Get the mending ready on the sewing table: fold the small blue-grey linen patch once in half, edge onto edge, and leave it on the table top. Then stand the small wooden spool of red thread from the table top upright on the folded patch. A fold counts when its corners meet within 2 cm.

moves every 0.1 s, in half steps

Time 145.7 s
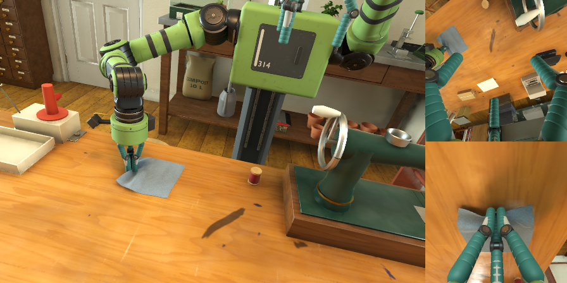C532 R463615390499600500469499595004e439566454 L537521365500600500598500483102e590483407

R533446492508500538500e519488429
R543446490508500542500e524478414
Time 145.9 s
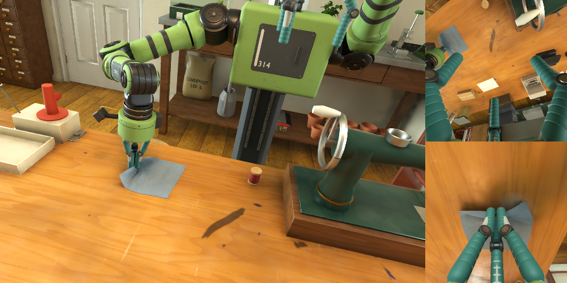C532 R465611389489599503469494595004e440566450 L537521365500600500598500483102e590483407

R550452489509500545500e527460404
R560464487509500545500e532434393
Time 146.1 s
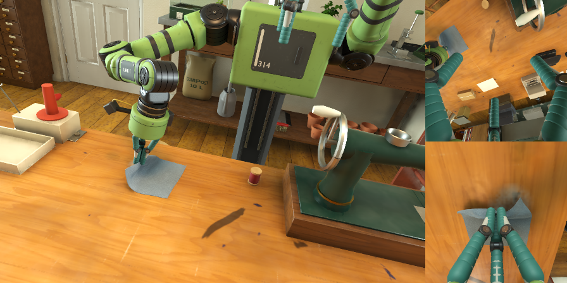C532 R469607389477597505470488595004e442564442 L537521365500600500598500483102e589483407

R565476485511500546500e544416383
R568494484510500543500e559422384
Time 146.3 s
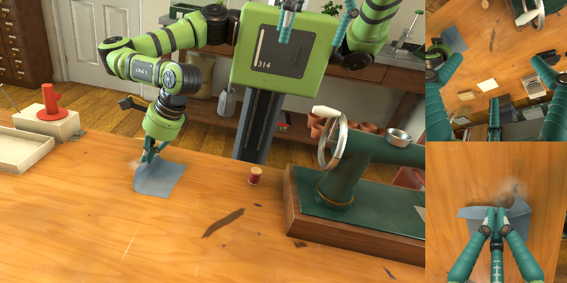C532 R473605388468595506471484594004e445558433 L537521365500600500598500483102e589483407

R567510486507502539500e570440394
R562524488507502532500e573462411
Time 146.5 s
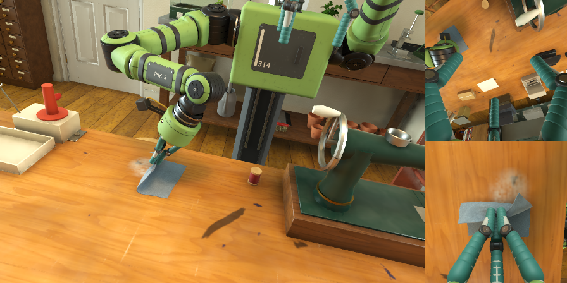C532 R480604386455589510474477594004e451552424 L537521365500600500598500483102e590483407

R554534489505500522500e568478429
R547538490504500515500e558486446
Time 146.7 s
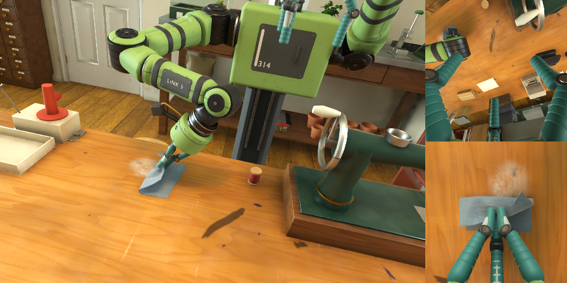C532 R484607385448585511477473594004e456550418 L537521365500600500598500483102e590483407

R540538491502500510500e550490458
R529530494501500507500e537490469
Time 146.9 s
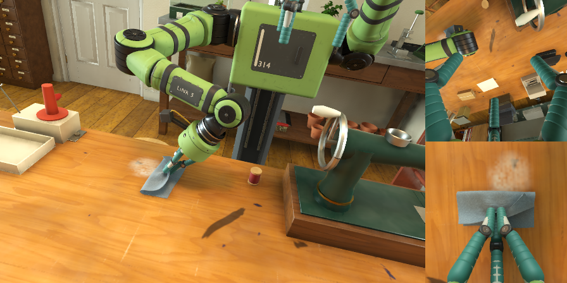C532 R488610384445583512477472593004e461549414 L537521365500600500598500483102e590483407

Re521496484
hold
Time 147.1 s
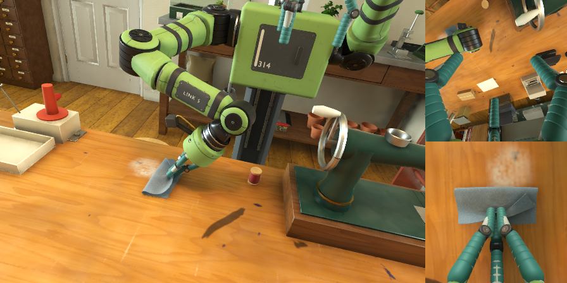C532 R490612384444582512478471593004e463548412 L537521365500600500598500483102e589483407

hold
hold
